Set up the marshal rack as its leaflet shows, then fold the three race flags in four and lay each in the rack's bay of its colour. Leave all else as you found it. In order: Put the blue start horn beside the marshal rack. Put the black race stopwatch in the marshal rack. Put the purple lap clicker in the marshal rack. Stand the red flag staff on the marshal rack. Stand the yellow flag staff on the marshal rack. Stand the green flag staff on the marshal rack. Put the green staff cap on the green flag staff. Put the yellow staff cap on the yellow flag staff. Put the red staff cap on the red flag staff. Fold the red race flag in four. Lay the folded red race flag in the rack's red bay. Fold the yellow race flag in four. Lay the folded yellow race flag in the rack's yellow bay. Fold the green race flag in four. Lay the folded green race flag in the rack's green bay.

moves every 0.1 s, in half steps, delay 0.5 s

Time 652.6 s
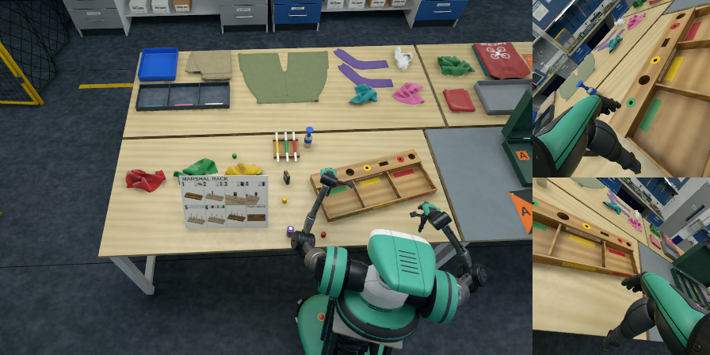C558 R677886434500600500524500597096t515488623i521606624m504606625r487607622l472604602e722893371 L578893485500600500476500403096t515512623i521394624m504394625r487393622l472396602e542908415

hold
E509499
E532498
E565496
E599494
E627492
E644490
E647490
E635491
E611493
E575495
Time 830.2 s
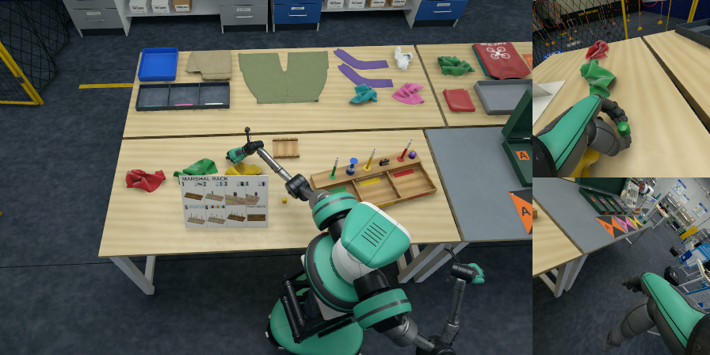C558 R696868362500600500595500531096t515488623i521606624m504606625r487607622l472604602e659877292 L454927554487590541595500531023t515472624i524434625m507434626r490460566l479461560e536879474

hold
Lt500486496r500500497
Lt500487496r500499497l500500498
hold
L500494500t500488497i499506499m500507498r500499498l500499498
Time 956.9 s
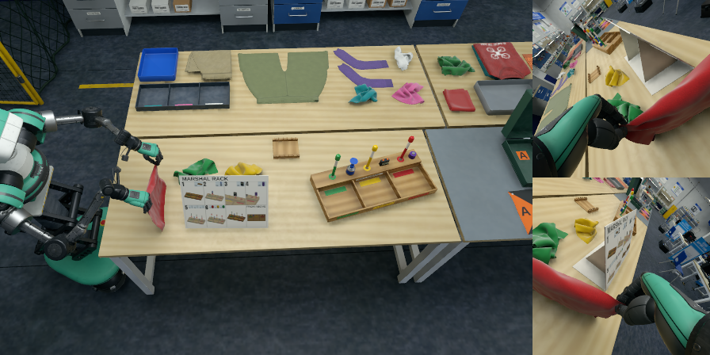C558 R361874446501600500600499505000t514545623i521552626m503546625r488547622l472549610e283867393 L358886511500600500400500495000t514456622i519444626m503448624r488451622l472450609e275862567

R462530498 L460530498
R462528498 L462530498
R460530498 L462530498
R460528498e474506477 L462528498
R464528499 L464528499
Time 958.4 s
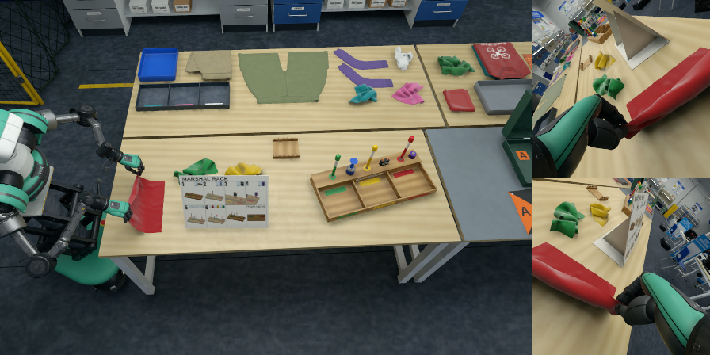C558 R332896444501600500600499505000t514545623i521552626m503546625r488547622l472549610e263878377 L329908510500600500400500495000t514456622i519444626m503448624r488451622l472450609e259874580

R484516499 L486514499
L492506499
R498502500 L496502500
R500500500
hold
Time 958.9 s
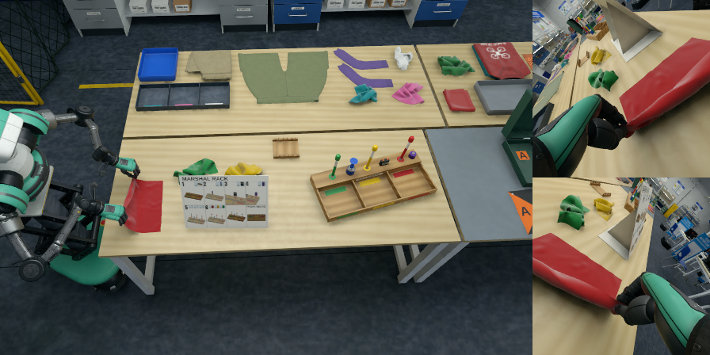C558 R325904444500600500600500505000t514545623i521552626m503546625r488547622l472549610e257879373 L322916510500600500400500495000t514456622i519444626m503448624r488451622l472450609e253877583

hold
R510498501 L508498499e508494499
R524500500 L516496497500498500500
R536502499 L524496498
R542504498500498500500 L530494497500498500500
R546504500 L532496497500498500500
R544508500500498500500 L530498497
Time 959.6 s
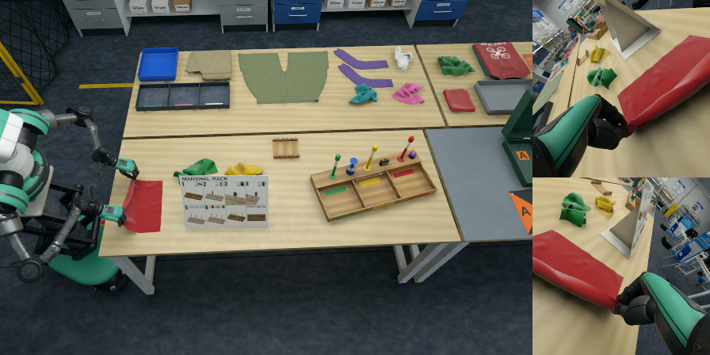C558 R323906444500600500600500505000t514545623i521552626m503546625r488547622l472549610e255879372 L320917510500600500400500495000t514456622i519444626m503448624r488451622l472450609e252877583

R544514500500498500500 L530502499500498500500
R542518500 L530504499
R542520500 L530506499500498498500
R542520502500498498500 L528506499
R540522502 L528504499500498500500
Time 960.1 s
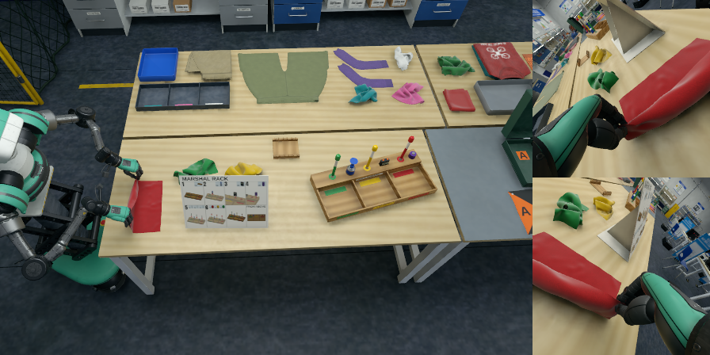C558 R332906444500600500600500506000t514545623i521552626m503546625r488547622l472549610e259880375 L326916509500600500400500494000t514456622i519444626m503448624r488451622l472450609e256877580

R540522502 L530506499500498500500
R540524500500498500500 L530510501
R538528502 L530514503
R538528502e515500515 L528514501500498500500
R536528503 L526514500
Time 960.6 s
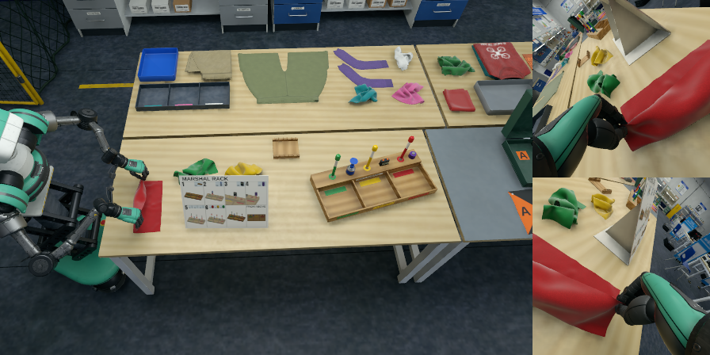C558 R343911444500600500600500508000t514545623i521552626m503546625r488547622l472549610e263882380 L334918509500600500400500493000t514456622i519444626m503448624r488451622l472450609e259877577

R534524501500498498500 L522512502500498498500
R528522501 L518510502
R522514498 L514508501
R516510499 L512506501
R510504501 Le506494499
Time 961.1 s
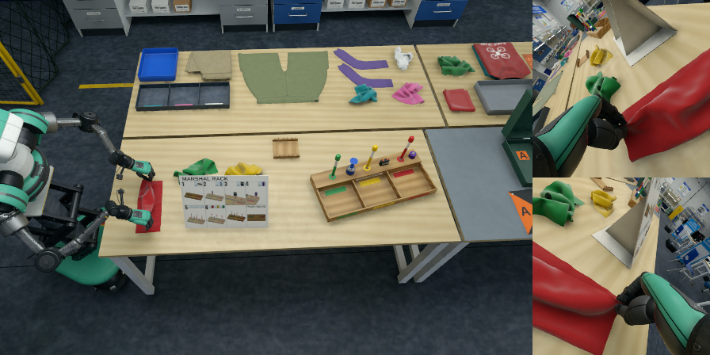C558 R353918444499600500600501509000t514545623i521552626m503546625r488547622l472549610e267883385 L342920509500600500400500491000t514456622i519444626m503448624r488451622l472450609e262878573

hold
hold
hold
L500498500
R498498500
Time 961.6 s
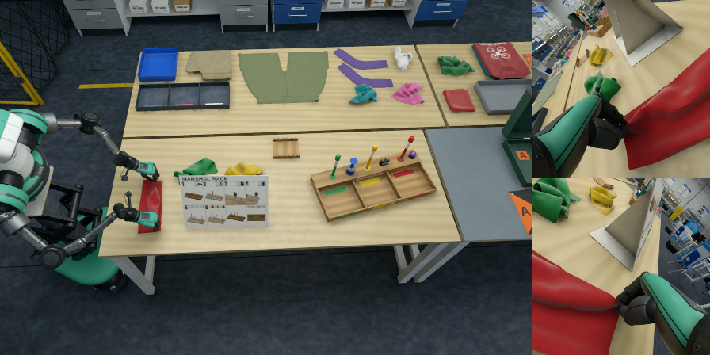C558 R360922444500600500599500510000t514545623i521552626m503546625r488547622l472549610e269883388 L346923509500600500400500491000t514456622i519444626m503448624r488451622l472450609e264878571

R490492499 L492496499
R480484500 L482490500
R468474499 L474486500
R462466498 L468484499
R458464498 L466484499500498502500
R456464500 L464486499
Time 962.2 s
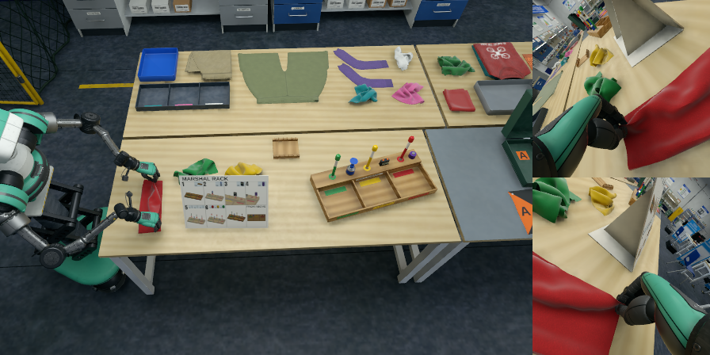C558 R360923445500600500599500510000t514545623i521552626m503546625r488547622l472549610e270883389 L347923509500600500400500491000t514456622i519444626m503448624r488451622l472450609e264877571

R454468498 L466488499
R454472498 L466492497
R456474498 L468492497
R458476500 L470494497
R466480499 L474494498
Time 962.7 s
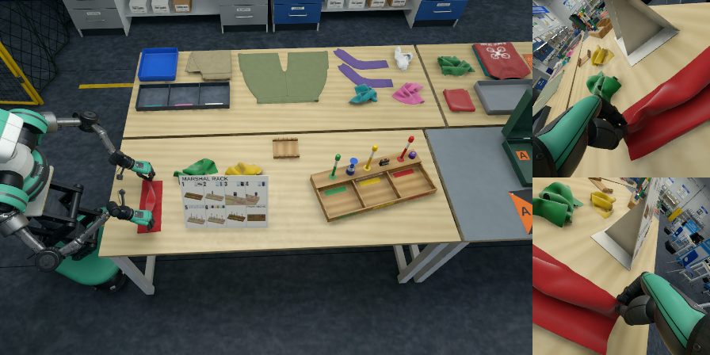C558 R353916444501600500599499510000t514545623i521552626m503546625r488547622l472549610e266882384 L340920509501600500400501490000t514456622i519444626m503448624r488451622l472450609e262878574

R474486500 L482496498
R486494501 L490498499
R494498499
hold
hold
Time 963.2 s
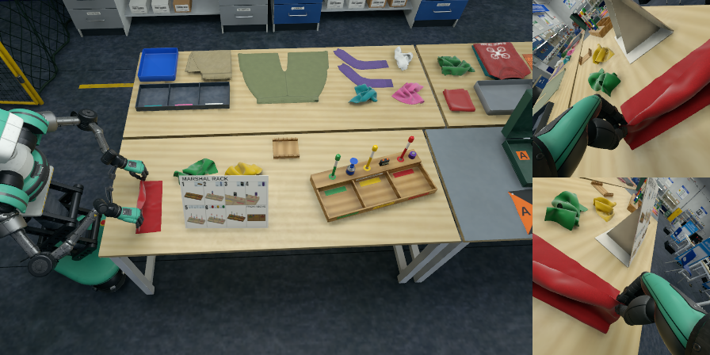C558 R341909444501600500599499510000t514545623i521552626m503546625r488547622l472549610e262881378 L332918509500600500401500490000t514456622i519444626m503448624r488451622l472450609e259878577

hold
R506504501 L502500500500500496500
R514508501 L504502500501500490500
R520514502 L506506501501500486500
R524516502 L508508501502500482500
R526520500 L510508501502500482500e491500507
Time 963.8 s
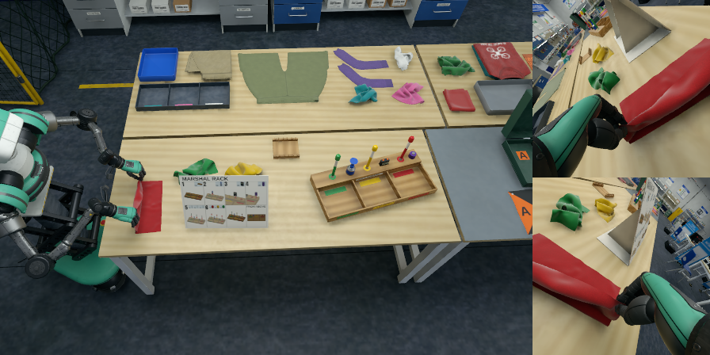C558 R338907444500600500599500510000t514545623i521552626m503546625r488547622l472549610e261880377 L329917508500600500401500490000t514456622i519444626m503448624r488451622l472450609e258878578

R526520500 L512508501502500482500
R526520500 L512508501502500480500
R526520500 L510510501502500480500
R528526501 L512514499502500482500
R530532503 L516516499501500484500
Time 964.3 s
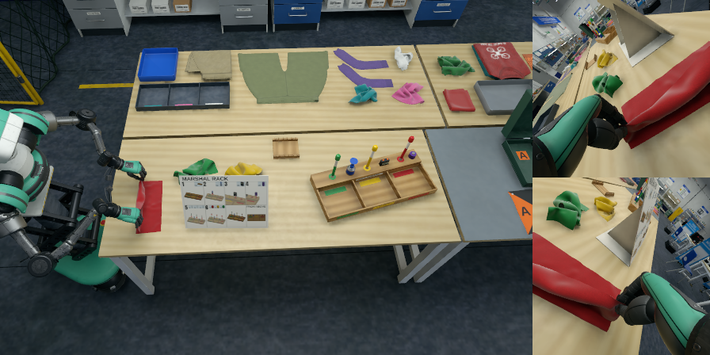C558 R342910444500600500599500510000t514545623i521552626m503546625r488547622l472549610e262881379 L331919508510599501401510490000t514456622i519444626m503448624r488451622l472450609e256879578

R532538501 L518518500501500486500
R532536501 L516518499501500488500
R524530500 L512516501500500496500
R514520501 L506510501500500504500
R508514501 L504508500499500512500
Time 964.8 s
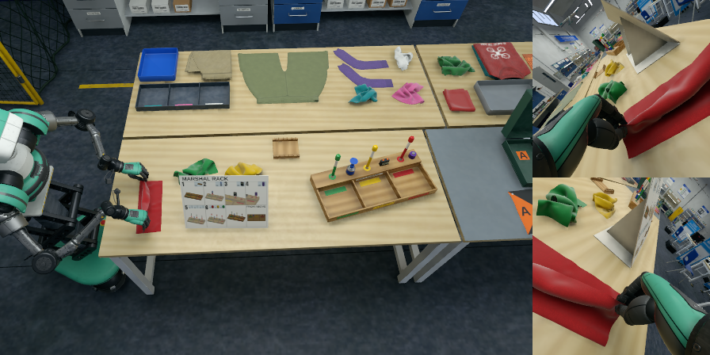C558 R349916444500600500599500510000t514545623i521552626m503546625r488547622l472549610e264882382 L335921509526597502404526490000t514456622i519444626m503448624r488451622l472450609e254880579

R506512501e504496500 L504506500499500516500
R504510498e504496498 L504506500498500518500
R504508498 L504508502498500518500
R504508500 L504508500498500518500
R504506500 L504504500499500516500
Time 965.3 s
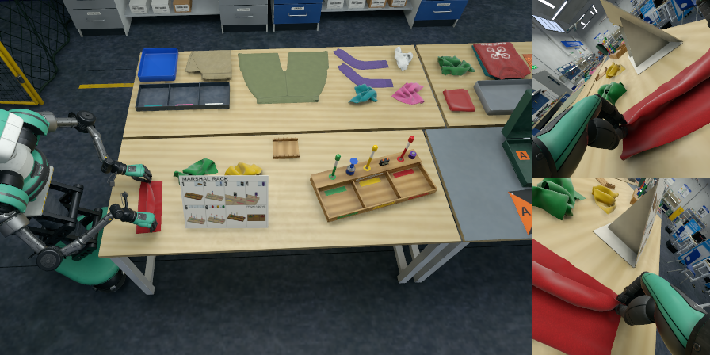C558 R355924444500600500599500510000t514545623i521552626m503546625r488547622l472549610e266884386 L338925509529596503405529490000t514456622i519444626m503448624r488451622l472450609e254882577

R502506500 L502504500499500512500
R500506500 L500504500499500510500
R500504500 L500502500499500508500
R500504500 L502502500
L502500500500500502500
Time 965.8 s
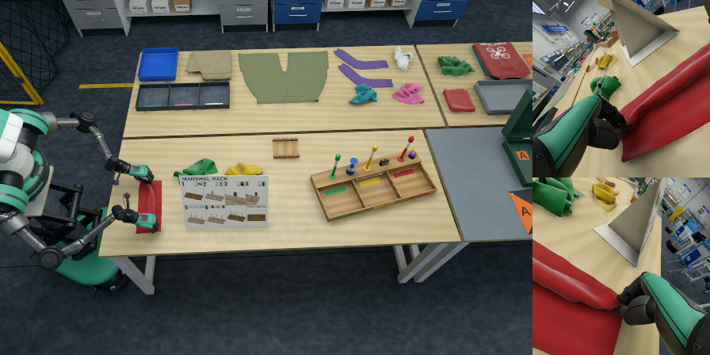C558 R357926444500600500599500510000t514545623i521552626m503546625r488547622l472549610e267884387 L339927509514599501402514490000t514456622i519444626m503448624r488451622l472450609e257881576

hold
L500500500
hold
hold
hold
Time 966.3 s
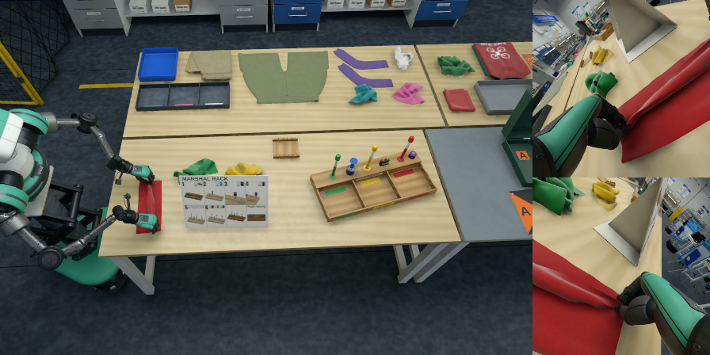C558 R357928444500600500599500510000t514545623i521552626m503546625r488547622l472549610e267885387 L339928509508600501401508490000t514456622i519444626m503448624r488451622l472450609e258881574

hold
L500502500
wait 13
L498494500500500498500
L498486500500500496500
L498480500501500494500e499492510
L496478500501500492500e499490510
L494482499501500494500
L492492501
L490502499
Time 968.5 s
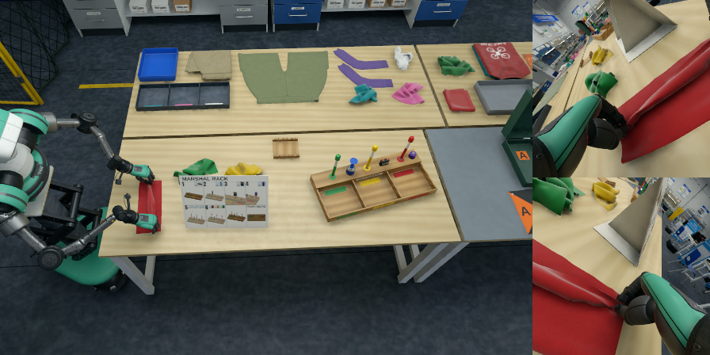C558 R357928444500600500599500510000t514545623i521552626m503546625r488547622l472549610e267885387 L339928509508600501401508490000t514456622i519444626m503448624r488451622l472450609e258881574

L488512499500500504500
L486516499499500506500
L484514499499500508500
L484510499499500508500
L484510499499500508500
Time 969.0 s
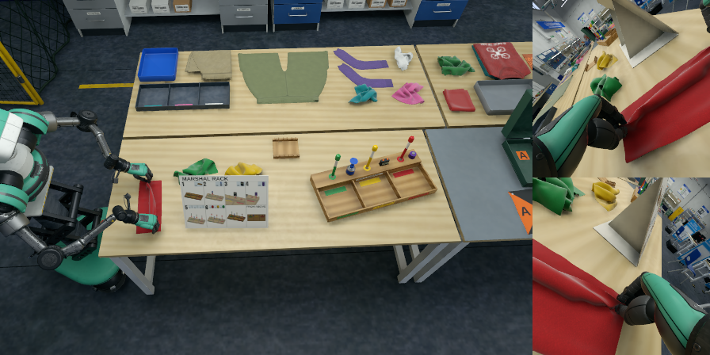C558 R357928444500600500599500510000t514545623i521552626m503546625r488547622l472549610e267885387 L338924509513599501401513490000t514456622i519444626m503448624r488451622l472450609e258879576

L486510499499500508500
L490508499499500506500
L494504499
hold
hold
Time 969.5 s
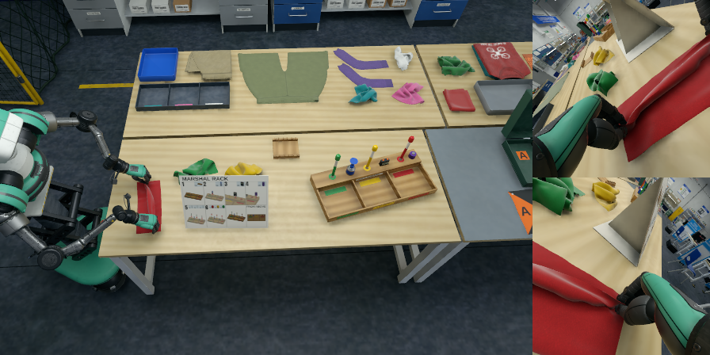C558 R357928444500600500599500510000t514545623i521552626m503546625r488547622l472549610e267885387 L334927508508600501401508490000t514456622i519444626m503448624r488451622l472450609e257880576

hold
L498498500500500498500
L498496500501498494500
L496494500501498488500
L496490500503496484500
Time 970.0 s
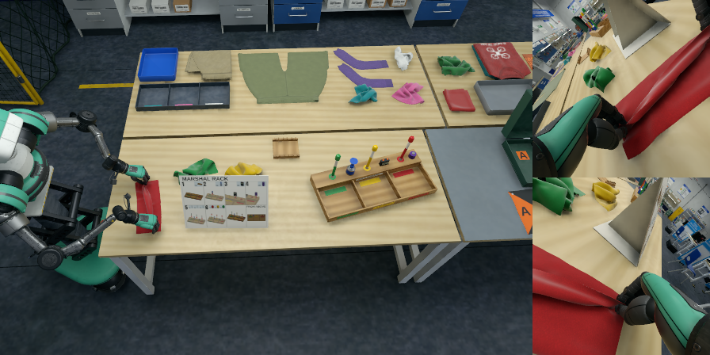C558 R357928444500600500599500510000t514545623i521552626m503546625r488547622l472549610e267885387 L332928508504600500401504490000t514456622i519443626m503448624r488451622l472450609e256881576

L494488499504496482500
L494486497502496482500
L494486497502496482500
L494486497502496482500
L494488497502498482500
L496490498504498480500
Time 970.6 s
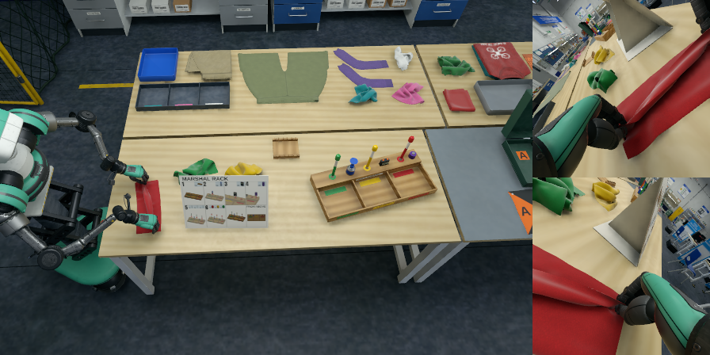C558 R357928444500600500599500510000t514545623i521552626m503546625r488547622l472549610e267885387 L331927508511599501401511488000t514455622i519443626m503448624r488451622l472450609e255881577

L496494498504498480500
L494496497504500482500e493502505
L494496499504500482500
L496492502502500480500
L494494501502500480500
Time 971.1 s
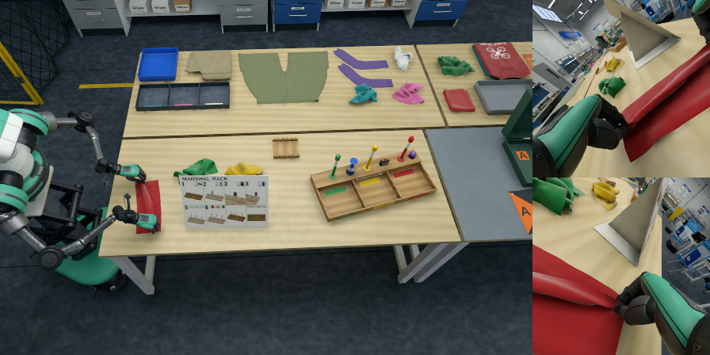C558 R357928444500600500599500510000t514545623i521552626m503546625r488547622l472549610e267885387 L331924508526596504405526486000t514455622i519443626m503448624r488451622l472450609e252883578

L494494499504500480500
L494496499504500482500
L496494500502500482500
L496496500502500482500
L496496500504500480500
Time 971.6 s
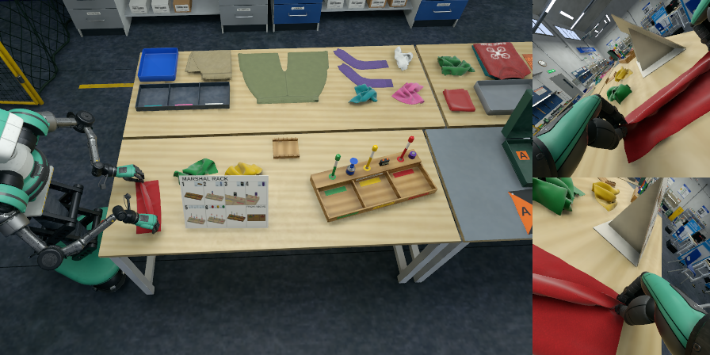C558 R357928444500600500599500510000t514545623i521552626m503546625r488547622l472549610e267885387 L330922507542591506410542486000t514455622i519443626m503448624r488451622l472450609e250884579

L496496500504500482500
L496496498501500486500
L498498498501500488500
L498498500501500490500
hold
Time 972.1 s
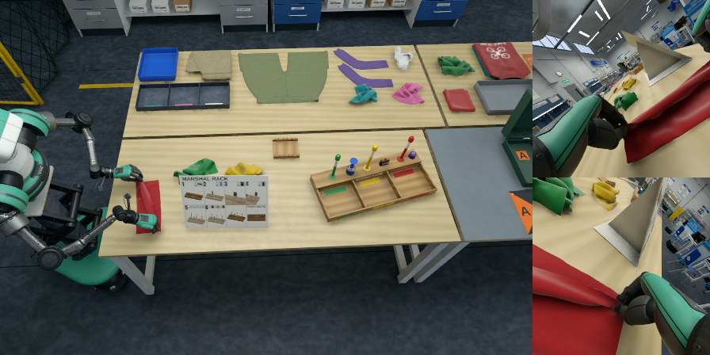C558 R357928444500600500599500510000t514545623i521552626m503546625r488547622l472549610e267885387 L329920507556582508419557487000t514455622i519443626m503448624r488451622l472450609e247886579

L500498500
hold
hold
hold
hold
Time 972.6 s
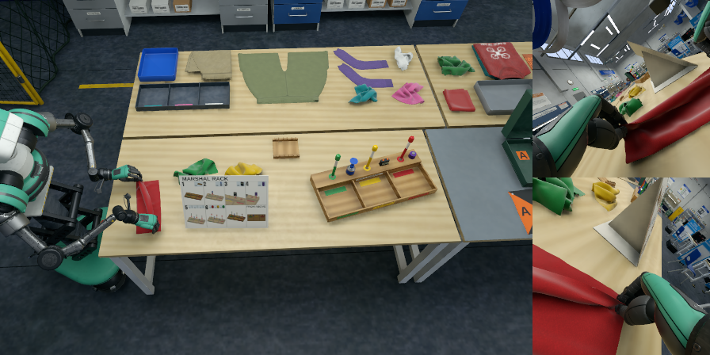C558 R357928444500600500599500510000t514545623i521552626m503546625r488547622l472549610e267885387 L329919507566575510426566489000t514455622i519443626m503448624r488451622l472450609e246887578

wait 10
L508502501500500498500
L518504502500500496500e510496497
L526504502502500496500
L526506502502500496500
L514516501500500500500t505470483
L500524500498500504500
L492522499497500508500
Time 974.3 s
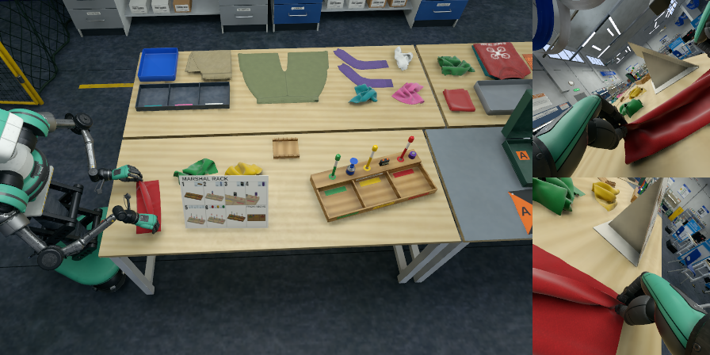C558 R357928444500600500599500510000t514545623i521552626m503546625r488547622l472549610e267885387 L330919507567574510427567488000t514455622i519443626m503448624r488451622l472450609e246887578

L492514499499500510500
L496508500499500510500
L496504500499500510500
L496502500499500512500
L496502500499500512500
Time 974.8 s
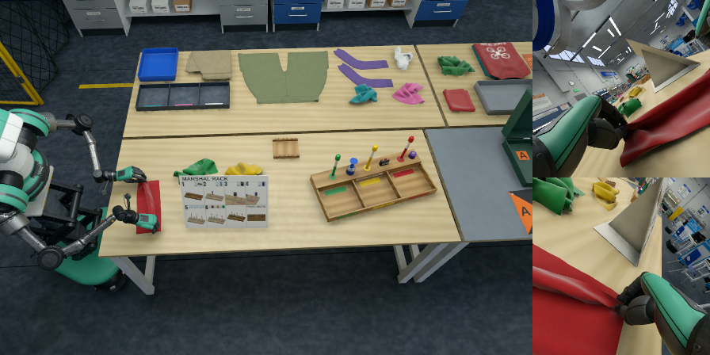C558 R357928444500600500599500510000t514545623i521552626m503546625r488547622l472549610e267885387 L334923508567574510427567488000t514455622i519443626m503447624r488451622l472450609e248888577

L496502500497500512500
L496504502497500512500
L498502502499500510500
L498502500499500510500
L498502500499500510500
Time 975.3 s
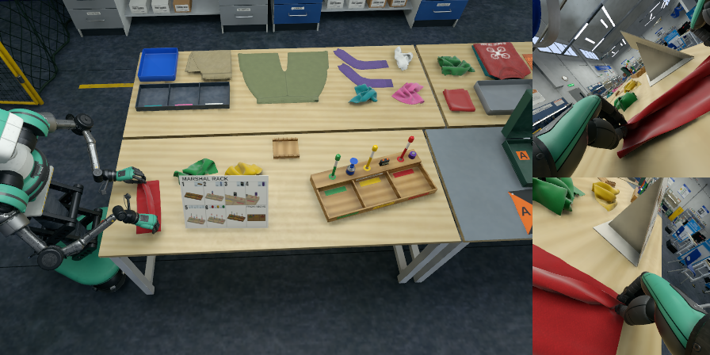C558 R357928444500600500599500510000t514545623i521552626m503546625r488547622l472549610e267885387 L332925508559580509421560488000t514455622i519443626m503447624r488451622l472450609e247888577

hold
L500500502500500504500
hold
hold
hold
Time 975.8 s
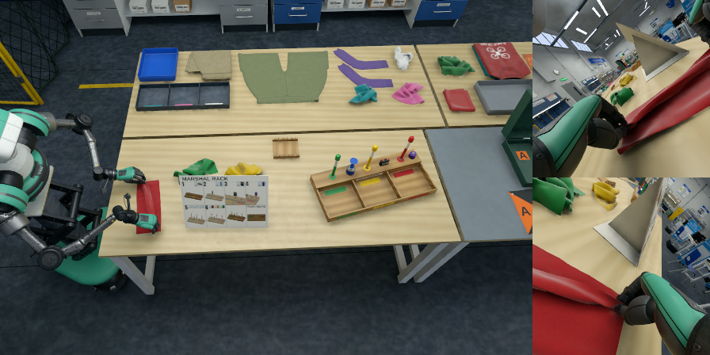C558 R357928444500600500599500510000t514545623i521552626m503546625r488547622l472549610e267885387 L331926508552585508416552487000t514455622i519443626m503447624r488451622l472450609e248887577

L496502500497500516500e510488505
L494504501495500530500
L498500502495500534500t504480490i500517493m501504498r500497500l500497501
L502500500495500530500t502495498i501508497m501500500r500494500l500494500
L504498498498500520500t501512502i501496499m501491501r500488500l500487500
